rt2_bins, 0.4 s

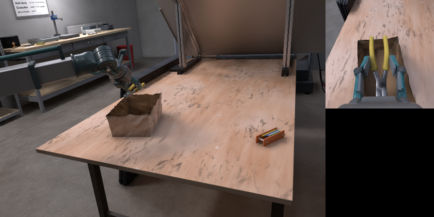R 693 -442 172, 75 9 -65, 16 -99 4, 48. Camera -191 -1036 464, 83 43 -36, 43 -90 -10

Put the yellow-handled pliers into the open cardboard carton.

0 133 135 74 130 136 134 153
